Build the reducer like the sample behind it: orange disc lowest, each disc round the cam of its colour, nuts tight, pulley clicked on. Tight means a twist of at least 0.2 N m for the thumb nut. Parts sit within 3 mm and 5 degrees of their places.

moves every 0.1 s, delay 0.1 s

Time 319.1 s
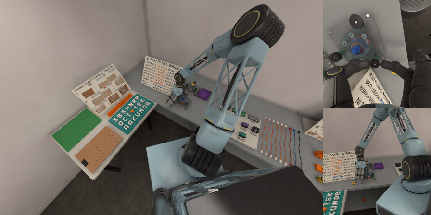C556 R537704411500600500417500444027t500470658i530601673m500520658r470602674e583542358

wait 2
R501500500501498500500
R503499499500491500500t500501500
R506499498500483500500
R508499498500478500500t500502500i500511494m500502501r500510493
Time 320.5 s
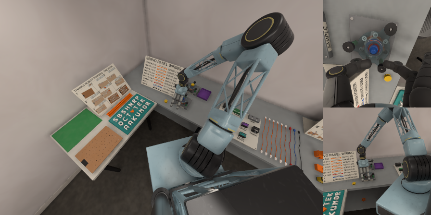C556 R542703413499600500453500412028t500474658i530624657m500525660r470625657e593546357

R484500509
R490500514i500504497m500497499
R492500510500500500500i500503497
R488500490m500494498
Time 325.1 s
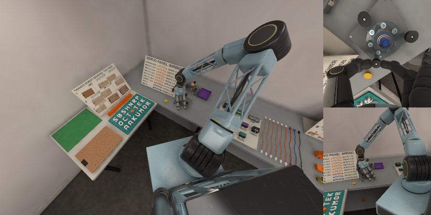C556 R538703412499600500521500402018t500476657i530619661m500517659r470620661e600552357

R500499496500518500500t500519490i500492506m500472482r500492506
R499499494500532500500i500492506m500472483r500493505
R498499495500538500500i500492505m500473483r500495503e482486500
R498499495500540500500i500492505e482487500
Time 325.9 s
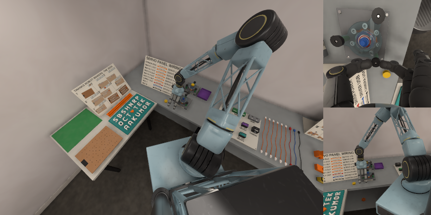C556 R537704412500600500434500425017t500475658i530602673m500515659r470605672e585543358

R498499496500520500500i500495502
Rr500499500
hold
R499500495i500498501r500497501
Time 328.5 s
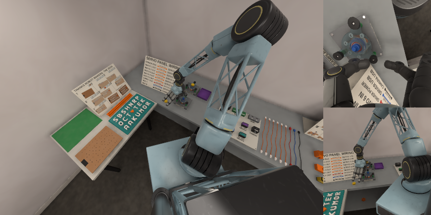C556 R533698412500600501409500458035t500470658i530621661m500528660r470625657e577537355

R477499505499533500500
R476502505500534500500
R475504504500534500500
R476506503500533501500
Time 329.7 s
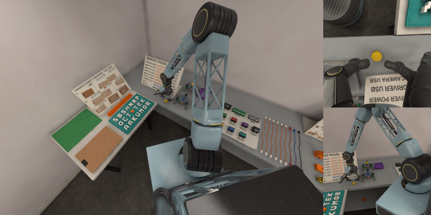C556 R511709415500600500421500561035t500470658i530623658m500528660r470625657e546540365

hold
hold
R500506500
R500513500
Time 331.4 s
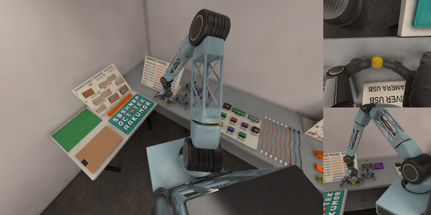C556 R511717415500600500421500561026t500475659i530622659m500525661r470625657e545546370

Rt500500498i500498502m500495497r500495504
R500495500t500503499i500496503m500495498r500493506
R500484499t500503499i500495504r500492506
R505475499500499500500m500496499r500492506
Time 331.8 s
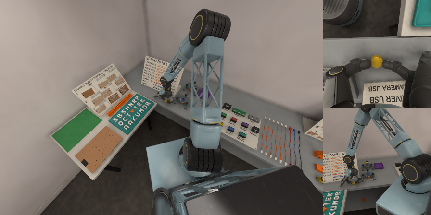C556 R511715415500600500421500561024t500474657i530617664m500522659r470619662e546544368

R515468500500497500500t500503499i500499500r500493505
R528467501499495500500r500492505
R541467502499493501500m500496499
R550471502500491500500
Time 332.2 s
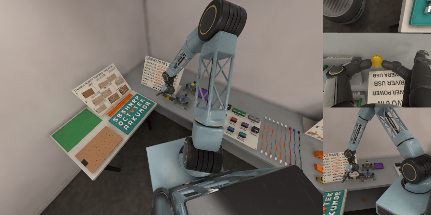C556 R520701415500600500417500556024t500474658i530610669m500521659r470609669e558535359

R556475502500490500500
R555482502499490500500
R554490502499491500500
R544500502500493500500
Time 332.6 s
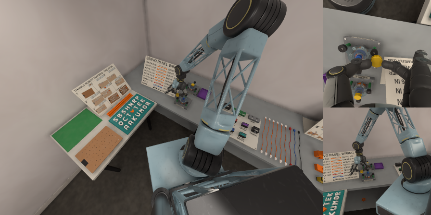C556 R543691416500600500410500543023t500474658i530609670m500521660r470607670e575531349

R529509501500495500500
R515511501500497499500
R505506501
hold
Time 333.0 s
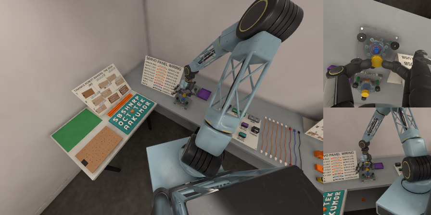C556 R555695417500600500407500537023t500474658i530609670m500521660r470607670e580533350

R500500499
hold
hold
hold
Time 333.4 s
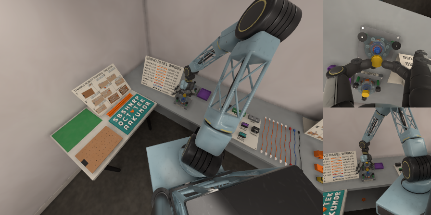C556 R555695417500600500407500537023t500474658i530609670m500521660r470607670e580533350

R498501495
R495502489
R494502486
R496502488
R498503494
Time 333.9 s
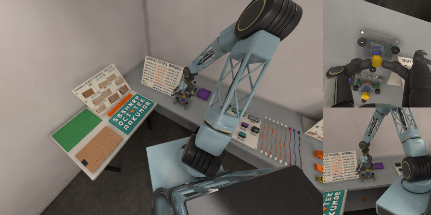C556 R553695412500600501407500537023t500474658i530609670m500521660r470607670e578531349

R500504500499500500500
R500505501
R500504500
R500502499
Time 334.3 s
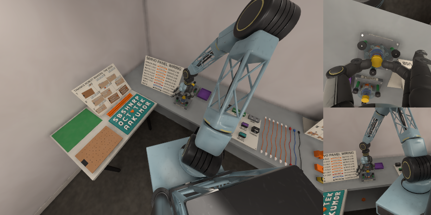C556 R553697411500600500407500537023t500474658i530609670m500521660r470607670e577533350

hold
hold
hold
R500504500t500503499i500505496m500495498r500499501
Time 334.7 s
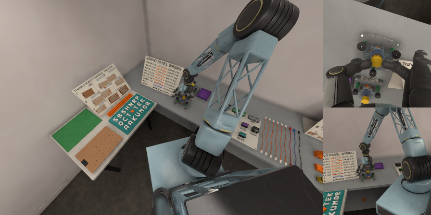C556 R553698411500600500407500537023t500475658i530609670m500521660r470607670e578533350

R500507500
R500506500
hold
hold
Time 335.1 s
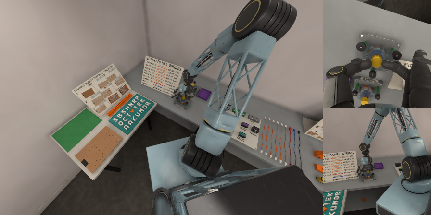C556 R553699411500600500407500537023t500475657i530608670m500521659r470606671e577534351

R500501500
R500499500
R500497500
R500496500
hold
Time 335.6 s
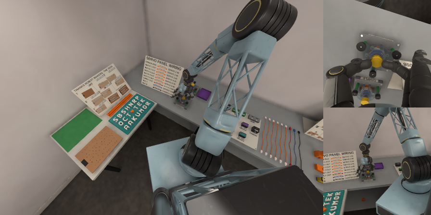C556 R553698411500600500407500537023t500474658i530608670m500521660r470606671e577533350

hold
hold
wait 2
R500501500
R500503500
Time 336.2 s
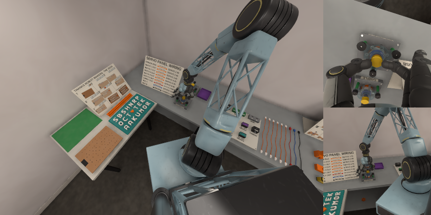C556 R553698411500600500407500537023t500475658i530608670m500521660r470606671e577533351

R500504500
R500504499
hold
hold
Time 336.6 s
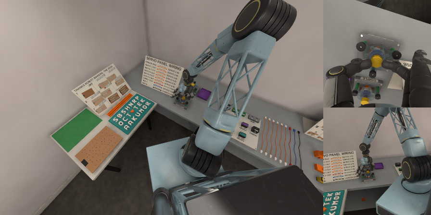C556 R553699411500600500407500537023t500475657i530608670m500522659r470606671e577533351

Ri500505496m500496499
Rt500501500i500502499m500499500
Rt500499500i500501500m500501500
hold
Rt500498500m500501500
Rm500502501
R500502500t500496501m500504501
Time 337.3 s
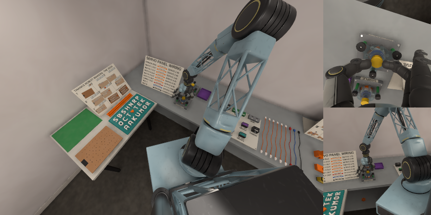C556 R553699411500600500407500537026t500474657i530607671m500523659r470606671e577533351

Rt500492501i500506495m500509501r500506496
Rt500487502i500508494m500513501r500512492
Rt500488506i500513490m500512505r500514490
Rt500489511i500513490m500511510r500511491
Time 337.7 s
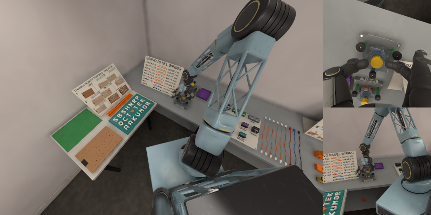C556 R553700411500600500407500537049t500463660i530611668m500535661r470617664e577534352

Rt500490514i500509493m500509513r500507494
Rt500493511m500507511
Ri500505496m500504507r500503498
Ri500505496m500505505
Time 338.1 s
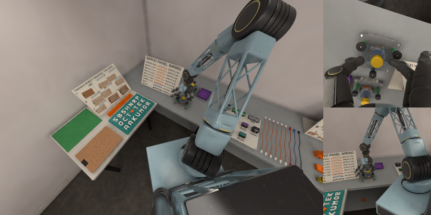C556 R553699412500600500407500537067t500452674i530619662m500542675r470624657e577534351

Ri500505496
Ri500504496m500505502
Rm500506502
Ri500502498
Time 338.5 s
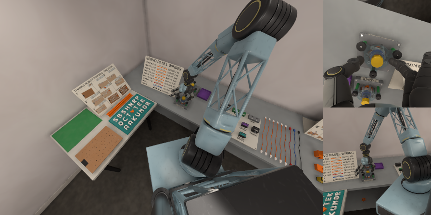C556 R553699412500600500407500537068t500452675i530624658m500543677r470625657e578534351

Rm500507502
Rm500507501
Rm500508501
R498501499m500508500
R497494497m500509500
R496485493m500509500e500490488
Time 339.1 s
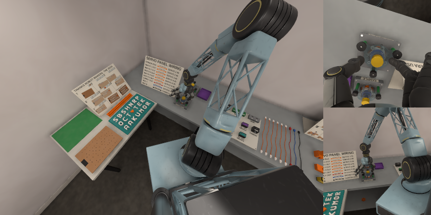C556 R553698411500600500407500538069t500452674i530625657m500544678r470625657e577533350

R494472487
R492463482m500507500
R492460482m500497499
R493463481m500495499
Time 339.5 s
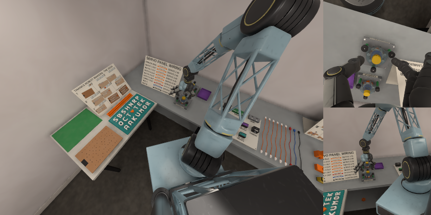C556 R550684405500600500407500537075t500452674i530625657m500551677r470625657e576523338

R494472484m500495499
R495484488m500497500
R497493495
hold
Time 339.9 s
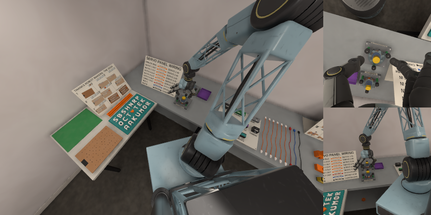C556 R548676400500600500407500537070t500452674i530625657m500546677r470625657e573517329

hold
hold
hold
hold
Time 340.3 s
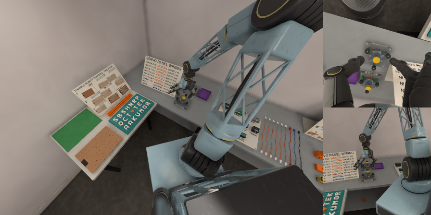C556 R548676400500600500407500537070t500452674i530625657m500546677r470625657e573517329

hold
hold
hold
hold
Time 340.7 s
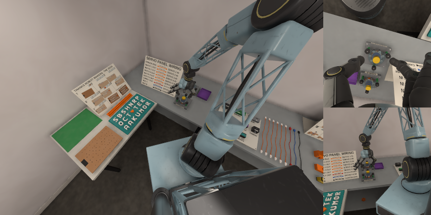C556 R548676400500600500407500537070t500452674i530625657m500546677r470625657e573517329

hold
hold
hold
hold
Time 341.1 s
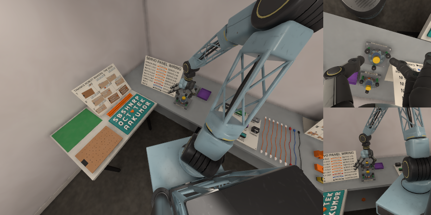C556 R548676400500600500407500537070t500452674i530625657m500546677r470625657e573517329

done
